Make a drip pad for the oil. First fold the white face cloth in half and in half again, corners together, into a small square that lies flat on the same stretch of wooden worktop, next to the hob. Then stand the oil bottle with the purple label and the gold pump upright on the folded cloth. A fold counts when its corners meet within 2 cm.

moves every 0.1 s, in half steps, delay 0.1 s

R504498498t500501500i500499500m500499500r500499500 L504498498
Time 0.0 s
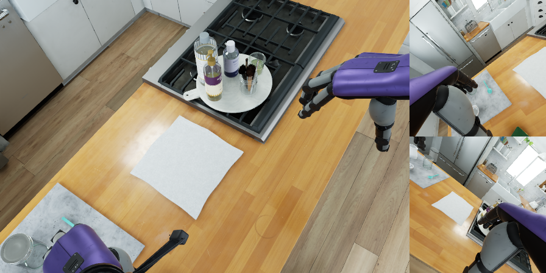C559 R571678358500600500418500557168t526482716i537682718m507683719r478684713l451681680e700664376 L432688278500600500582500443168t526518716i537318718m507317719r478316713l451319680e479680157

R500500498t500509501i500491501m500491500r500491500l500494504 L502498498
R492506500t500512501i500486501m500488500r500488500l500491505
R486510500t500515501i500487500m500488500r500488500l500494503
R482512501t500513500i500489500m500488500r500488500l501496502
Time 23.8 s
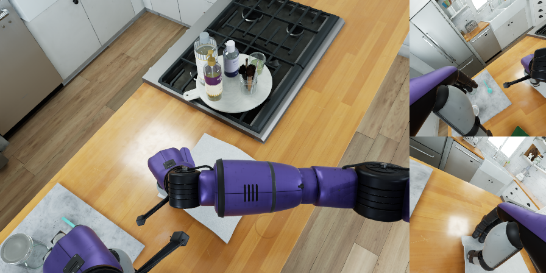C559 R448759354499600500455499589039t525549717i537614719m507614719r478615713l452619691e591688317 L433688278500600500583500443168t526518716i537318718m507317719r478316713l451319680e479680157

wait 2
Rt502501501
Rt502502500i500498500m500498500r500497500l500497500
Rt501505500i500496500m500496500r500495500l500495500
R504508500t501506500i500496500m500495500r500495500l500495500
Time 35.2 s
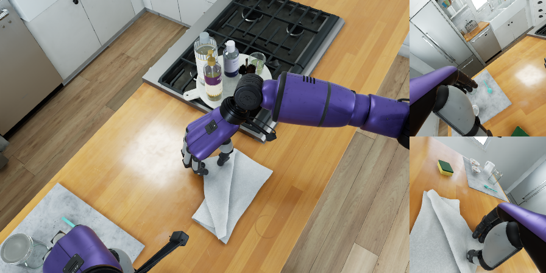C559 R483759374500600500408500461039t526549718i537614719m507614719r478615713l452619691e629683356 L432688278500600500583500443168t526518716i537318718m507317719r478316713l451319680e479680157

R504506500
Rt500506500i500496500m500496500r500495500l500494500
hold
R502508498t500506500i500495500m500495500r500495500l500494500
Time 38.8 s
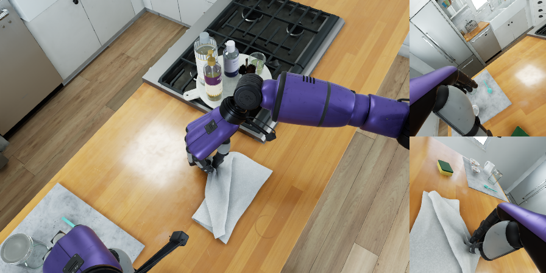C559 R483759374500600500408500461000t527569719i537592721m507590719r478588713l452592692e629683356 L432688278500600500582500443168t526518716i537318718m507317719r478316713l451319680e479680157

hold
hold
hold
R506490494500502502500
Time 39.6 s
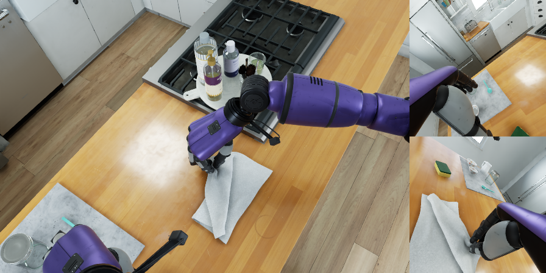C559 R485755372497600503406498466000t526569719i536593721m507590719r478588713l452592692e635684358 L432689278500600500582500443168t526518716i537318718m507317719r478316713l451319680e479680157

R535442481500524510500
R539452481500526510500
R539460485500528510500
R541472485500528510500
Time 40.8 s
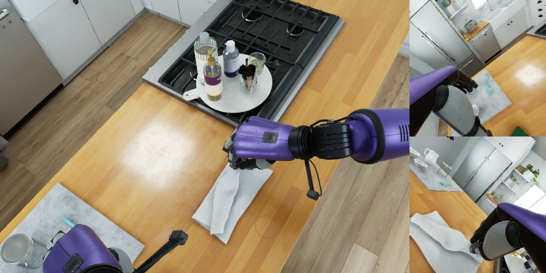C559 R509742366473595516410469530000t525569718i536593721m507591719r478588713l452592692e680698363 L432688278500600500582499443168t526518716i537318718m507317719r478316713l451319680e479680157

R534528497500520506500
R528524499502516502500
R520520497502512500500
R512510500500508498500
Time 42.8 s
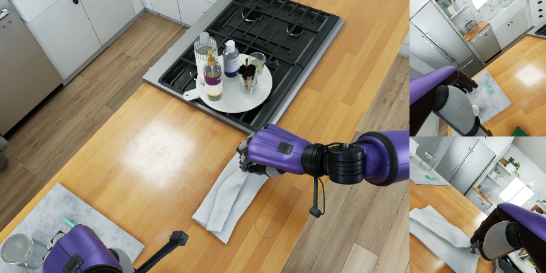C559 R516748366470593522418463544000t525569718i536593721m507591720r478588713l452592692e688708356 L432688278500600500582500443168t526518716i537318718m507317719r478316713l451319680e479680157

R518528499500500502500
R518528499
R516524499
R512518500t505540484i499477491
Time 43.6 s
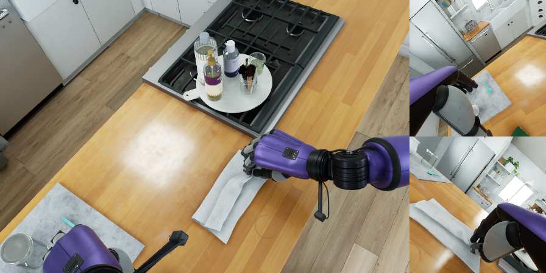C559 R520755366469592522419462545001t526571716i537598720m507598718r478597712l451601691e694710354 L432688278500600500582500443168t526518716i537318718m507317719r478316713l451319680e479680157

R506496496t500480502m500514501r500514501l501512500
R506494498t500493501i500509501m500507501r500509501l500508500
R508482496t500499501
R510468492t500501500i500499500r500502500
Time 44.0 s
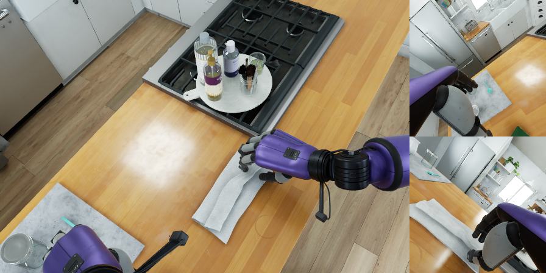C559 R521754365469593522419462545040t526548718i536615719m507614719r478614713l452617692e694709355 L432688278500600500582500443168t526518716i537318718m507317719r478316713l451319680e479680157

R512450488
R507442484498500496500e465480517
R477444481492504488500
R441456478483506479500t500504500i500496500m500496500r500495500l501495500
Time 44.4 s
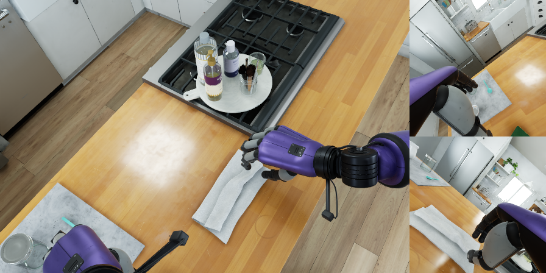C559 R522744363470593521419463546039t526549718i537614719m507614719r478615713l451618692e694706357 L433688278500600500582500443168t526518716i537318718m507317719r478316713l451319680e479680157

R411478473479506473500t500505500i500495500m500495500l501494500
R399492475481506471500i500495500m500495500r500495500l500494500
R401500475483508475500t500504500i500495500m500495500r500495500l500494500
R409504479483508479500t500504500i500495500m500495500r500495500l500494500
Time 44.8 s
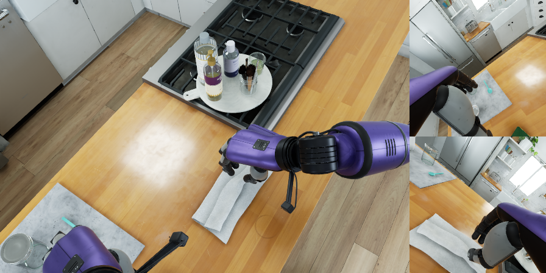C559 R505742357491599507417489554029t527554718i536609719m507609719r478609713l452611692e664704357 L432689278500600500583500444168t526518716i537318718m507317719r478316713l451319680e479681157

R423512481487506484500t500504500i500495500m500495500r500495500l500494500
R439520486492504490500t499504500i500495500m500495500r500495500l500494500e405484465
R466524491498504498500t499504500i500495500m500495500r500495500l500494500e445494474
R486522496502504504500t500504500i500495500m500495500r500494500l500494499
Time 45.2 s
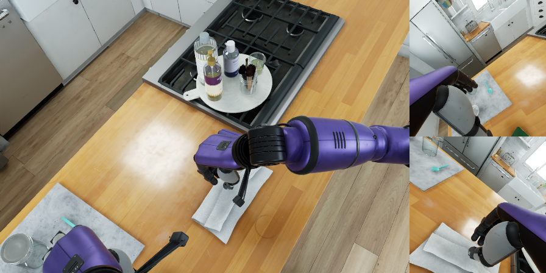C559 R490746353507600495418509557017t526559718i537602720m507602719r478603713l452603692e635699350 L432689278500600500583500444168t526518716i537318718m507317719r478316713l451319680e479681157

R498512498t500504500i500494500m500495500r500494500l500494499
Rt500504500i500494500m500495500r500494500l500495500
Rt500504500i500494500m500495500r500494500
R502500498t500505500i500495500m500495500
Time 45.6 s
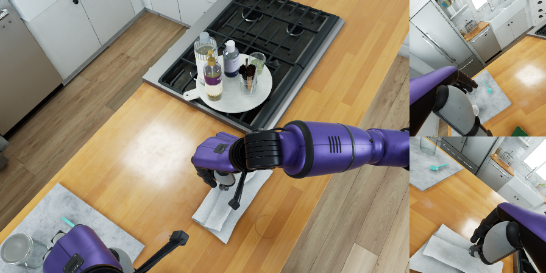C559 R489748353505600496419507558005t526564718i537595720m507596719r478595713l452596691e634700348 L432688278500600500582500443168t526518716i537318718m507317719r478316713l451319680e479680157

Rt500505500m500496500
Rt500505500
R498502494t500502500
R487510482t501508497i500495498m500498499
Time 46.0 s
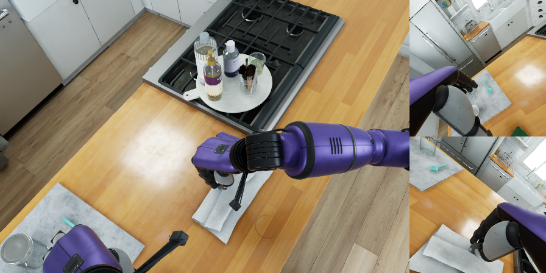C559 R489749353505600496419506558000t527570718i537592720m507591719r478592713l452595691e634700348 L432688278500600500582500443168t526518716i537318718m507317719r478316713l451319680e479680157

R481520471t502520492i499488495m500495497
R477526465t502524491i499486495m500494497
R479526469t501515495i499490496m500497499
R485526474t501507498i500494498m500500501
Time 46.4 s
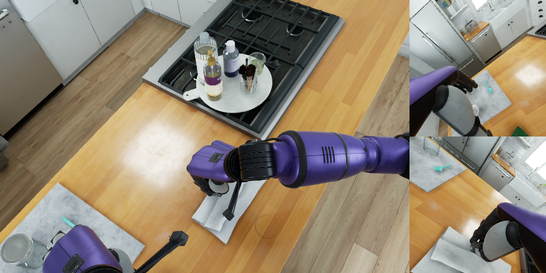C559 R484754347505600496419507558000t526574716i537591720m507588718r478592713l452595691e631702345 L432689278500600500583500444168t526518716i537318718m507317719r478316713l451319680e479680157

R491522482t500499500i500498499m500502501
R498520490t500498500i500499500m500502501
R500512494t501511496i499490497m500498499r500496500l500496500
Rt503526490i498483494m501494497
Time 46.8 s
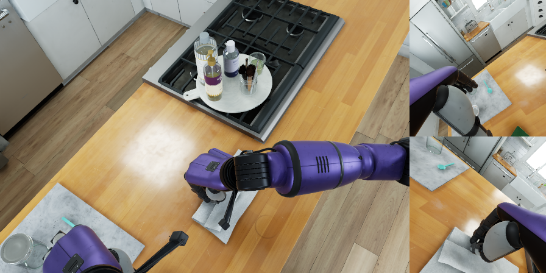C559 R482759344505600496419506558000t526571717i537591720m507589719r478592713l452595691e628704342 L432688278500600500583500443168t526518716i537318718m507317719r478316713l451319680e479680157

R502502496t504534486i498480492m501492496
R502502498
Ri498479491
hold
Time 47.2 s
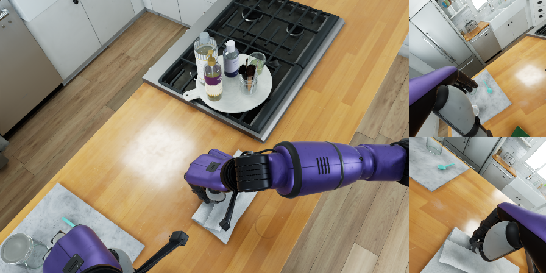C559 R482759344505600496419506558000t526575716i538590720m508586717r478588713l452591691e629704342 L432688278500600500582500443168t526518716i537318718m507317719r478316713l451319680e479680157

hold
Rt504530487i496480492m500495497
R504502496500498498500t503515493i497494497m500506500r499511501l498510502
R506502494t500480502i501522502m499525503r499528502l497523503
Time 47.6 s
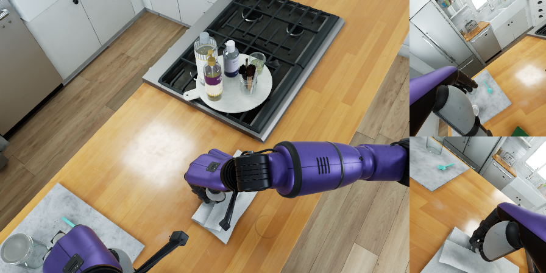C559 R482759344505600496419506558000t526575716i538590720m507587717r478588713l452592691e629704342 L432688278500600500582500443168t526518716i537318718m507317719r478316713l451319680e479680157

R506502494t502465503i500538500m500544503r500546502l499538501
R508502496t501455503i502543500m500536501r501532500l501531499
R508504496t500465500i498534498m500525499r501516497l502517498
R508506496t499484499i498525497m500522498r500509497l502513498
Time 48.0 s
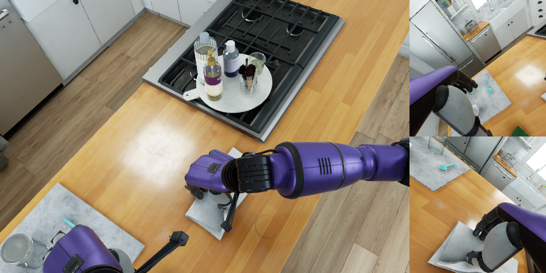C559 R483758343505600497419506558066t527536718i538629719m507628719r478632715l450631693e629705342 L432688278500600500582500443168t526518716i537318718m507317719r478316713l451319680e479680157

R506504496i497518498m500519499r500506499
R508504496498500496500m500515500
R508502496t500506500i500506501m500510501r500501500l500503500
R508502496t500514499i501493502m500498502
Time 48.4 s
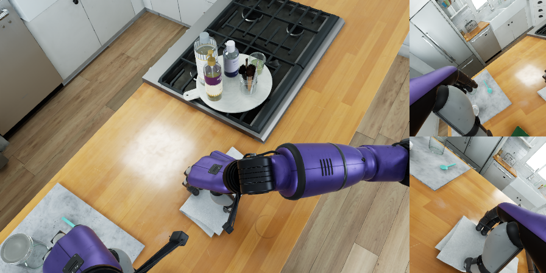C559 R484758342505600497419506558095t526526717i535649717m507647717r478638713l452641691e630705342 L432688278500600500582500443168t526518716i537318718m507317719r478316713l451319680e479680157

R508502496t501526497i501483501m500491501
R508502496t502534494i501476500m500486500
R508502496498500496500t502527494i500481499m500489499r500499500l500498500
R508502496t499474503i501503501m500497501l500499500
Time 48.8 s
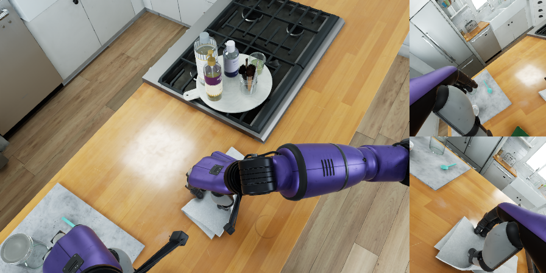C559 R485758342505600497419506558049t528559713i536630718m507637718r478639712l452643692e630705342 L432688278500600500582500443168t526518716i537318718m507317719r478316713l451319680e479680157

R510502496i501511502m500501502
R510502496498500498500i501513501
R508504496i500509501m500501502
R508504496498500496500
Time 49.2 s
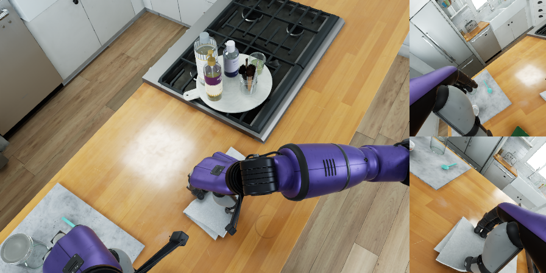C559 R486758341505600496419507558083t526528717i537637719m507637719r478638713l452642691e631706342 L432688278500600500582500443168t526518716i537318718m507317719r478316713l451319680e479680157

R508504496
R508506496i500502500m500499500
R508504496i500501500
R510502496i500499499
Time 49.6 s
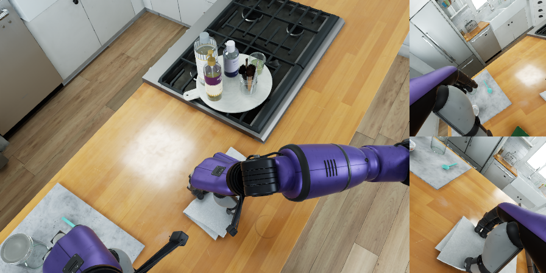C559 R487758340506600496419507558087t526527717i537642720m507638720r478638713l452642691e631706342 L432688278500600500582500443168t526518716i537318718m507317719r478316713l451319680e479680157

R510502496i500497499m500499499
R510502496496500496500
R508502496i500497500
R508500496498500496500m500499500
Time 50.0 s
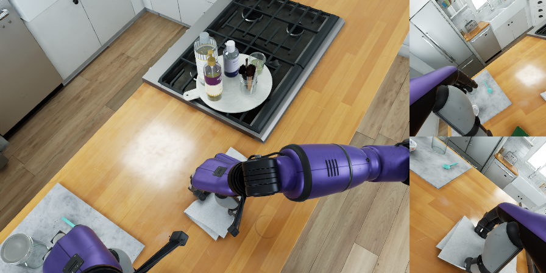C559 R488758339506600495419508558085t526527717i537640719m507637719r478638713l452642691e632706342 L432688278500600500582500443168t526518716i537318718m507317719r478316713l451319680e479680157

R508500494i500497500
R508500494
R508502494
R508500496i500498500
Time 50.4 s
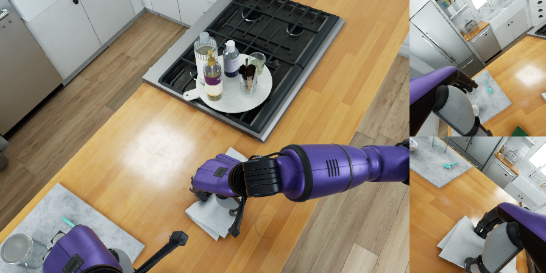C559 R489758339507600495419509558084t526527717i537637719m507637719r478638713l452642691e632706342 L432688278500600500582500443168t526518716i537318718m507317719r478316713l451319680e479680157

R508500496498500496500i500499501
R508500494i500499501
Rm499500500
R506502496
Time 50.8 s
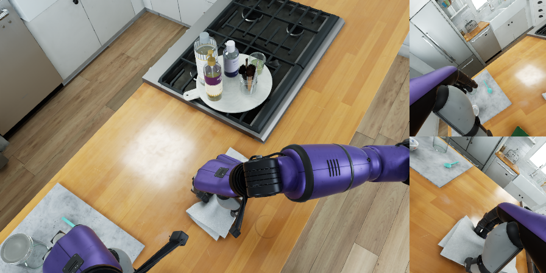C559 R490757338508600494419510558084t526527717i537637720m507636719r478638713l452642691e632706343 L432688278500600500583500443168t526518716i537318718m507317719r478316713l451319680e479680157

hold
R504502500m500501501
hold
R502502500m501501500
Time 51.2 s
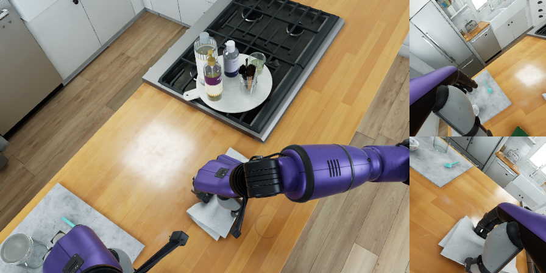C559 R490757338508600495419510557084t526527717i537637720m506637719r478638713l452642691e632706342 L432688278500600500582500443168t526518716i537318718m507317719r478316713l451319680e479680157

R498502504i500499499m501501500
R492502506
R488502510
R486500510i500502500
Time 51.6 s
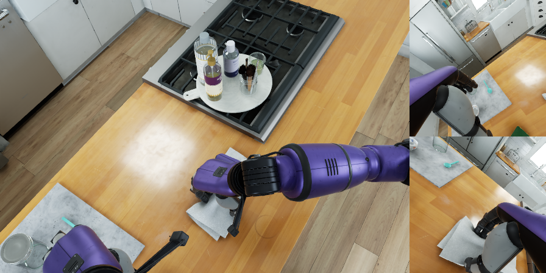C559 R489758339509599494419510557082t526527717i537634719m507636719r478638713l452642691e631706342 L432688278500600500583500443168t526518716i537318718m507317719r478316713l451319680e479680157

R488500510i500503500
R492502506m500503501
Ri500503501
Ri500503501
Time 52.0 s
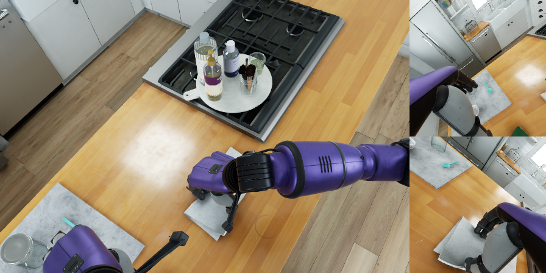C559 R486757341509599494419511557083t526527717i537636719m507636719r478638713l452642691e629704342 L432688278500600500583500444168t526518716i537318718m507317719r478316713l451319680e479680157

hold
hold
R502496498m499502500
R504492498
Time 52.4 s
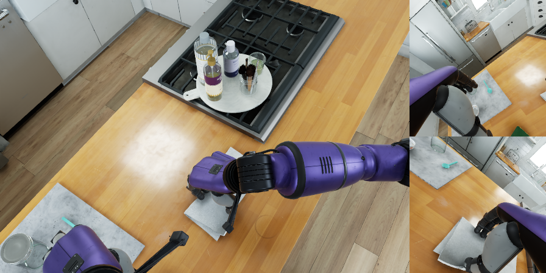C559 R486757341508599494419510558084t526527717i537637720m507637719r478638713l452642691e629705342 L432688278500600500582500443168t526518716i537318718m507317719r478316713l451319680e479680157

R504486500
R504482500t500504500i500496500m500496500r500496500l500498500
R502476498t500512501i500488500m500488500r500488500l500490500
R504472496i500487500m501488500r500488500l500490500
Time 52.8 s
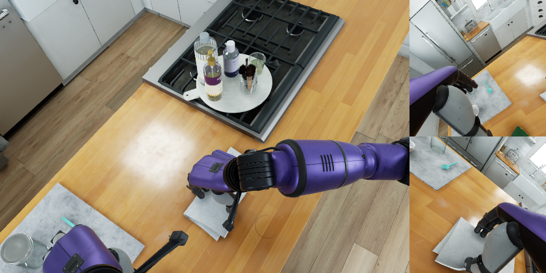C559 R487755341509599494419510558081t526529717i537636720m507636719r478635713l452640691e629704342 L432688278500600500582500443168t526518716i537318718m507317719r478316713l451319680e479680157

R504470498t500510500i500487500m500488500r500488500l500490500
R504468502t500510500i500487500m500488500r500488500l500489500
R506470512500500500500t500510500i500487500m500488500r500488500l500489500
R509474524t500510500i500486500m500487500r500488500l500488500
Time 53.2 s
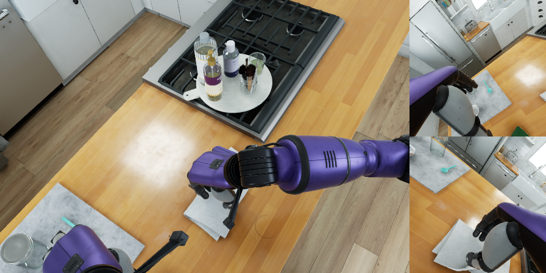C559 R487749341508599494419510558048t527544718i537617720m507619720r478618713l451625692e628702343 L432688278500600500582500443168t526518716i537318718m507317719r478316713l451319680e479680157

R511486534500500500500t500511500i500486500m500487500r500488500l500487500
R511496540500500502500t500511500i500493500m500489500r500490500l500487500
R512502544t500511499i500495499r500495500l501493499
R512502544500500502500t500505499r500498500l501496499
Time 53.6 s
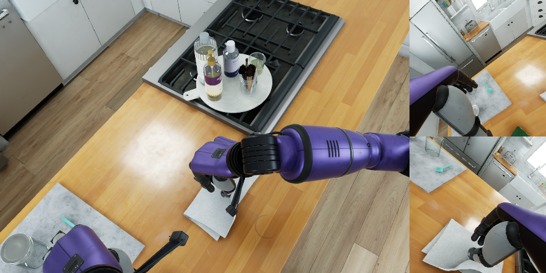C559 R489746349508600495419510558020t527557718i537603720m507603720r478604713l451609692e630700346 L432688278500600500582500443168t526518716i537318718m507317719r478316713l451319680e479680157

R511500542502500502500t500505498i500496499m500498499l500498500
R511498538502500504500t501515495i499491497m500495498
R511498536t500501500i500499500m500499500e500490506
R511500534t500507498i500497499m500498499e496490506
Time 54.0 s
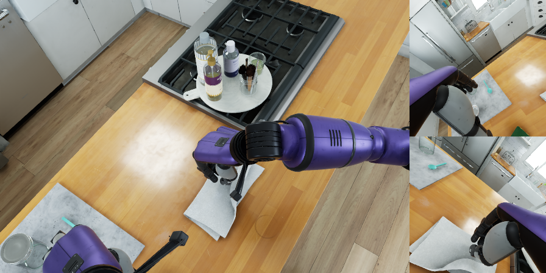C559 R491747357507600495418508557002t527570714i536596717m507599718r478603713l452606691e634700349 L432688278500600500582500443168t526518716i537318718m507317719r478316713l451319680e479680157

R509500532502502502500t501512496i500494498m500497498e492492502
R507502526t499494502i500504501m500502500
R507500522t499489504
R507502520502500502500m500504502
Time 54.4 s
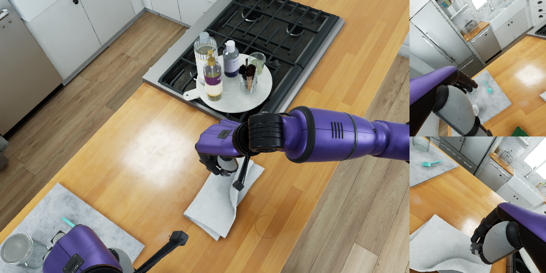C559 R492748364506600495419508558003t527569715i536598718m507599718r478603713l452606691e637699351 L432688278500600500583500443168t526518716i537318718m507317719r478316713l451319680e479680157

R507506516
R504508512
R504508506
R502506502
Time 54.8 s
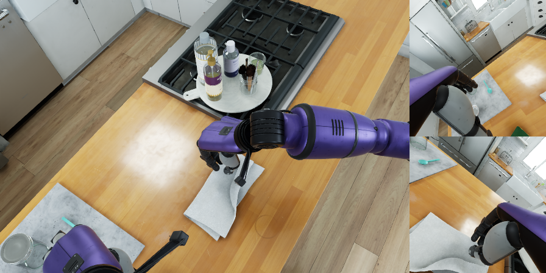C559 R493749368505600496418507557013t526562718i536601719m507602719r478603713l452606691e639699352 L432688278500600500582500443168t526518716i537318718m507317719r478316713l451319680e479680157

hold
R502498498
hold
hold
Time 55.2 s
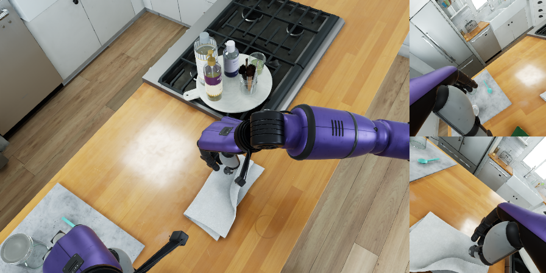C559 R493750368505600496419507558013t526562718i536601719m507602719r478603713l452606691e639699352 L432688278500600500582500443168t526518716i537318718m507317719r478316713l451319680e479680157

hold
hold
hold
R502496498
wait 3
R500512498
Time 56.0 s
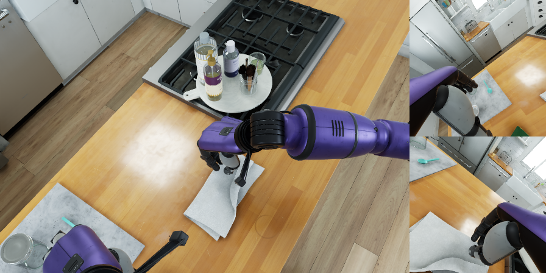C559 R493750368505600496419506558013t526562718i536601719m507602719r478603713l452606691e639699352 L432688278500600500582500443168t526518716i537318718m507317719r478316713l451319680e479680157

R500526498
R502534498500500502500
R502528500
R504522500
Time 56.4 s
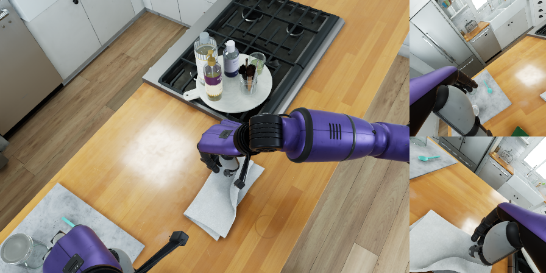C559 R492755368505600496418507557013t526562718i536601719m507602719r478603713l452606691e639701351 L432688278500600500583500444168t526518716i537318718m507317719r478316713l451319680e479680157

R504516498
R502508498
R502502498
hold
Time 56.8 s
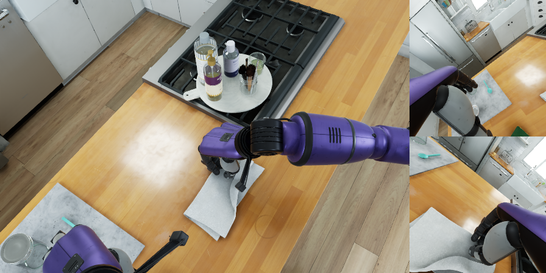C559 R492758368504600496418506558013t526562718i536601719m507601719r478603713l452606691e641703350 L432688278500600500583500443168t526518716i537318718m507317719r478316713l451319680e479680157

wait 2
Ri501501501
R504502498t500497500i501504501m500504501r500503500l500503500
R506502496500500498500i501505501
R508502494t500495500i500507500m500506500r500503500l500504500
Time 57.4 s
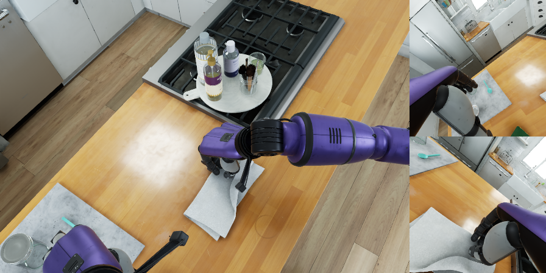C559 R492758368504600497418505558014t526562718i537601719m507602719r478603713l452606691e641703350 L432688278500600500582500443168t526518716i537318718m507317719r478316713l451319680e479680157

R508502494498500498500t500494500i500508500m500507500r500503500l500503500
R508502494498500498500t500494500i500507500m500507500r500503500l500503500
R508500496t500494500i500508501m500507501r500504500l500504500
R508500494t500495500i500510501m500509501r500506500l500506500
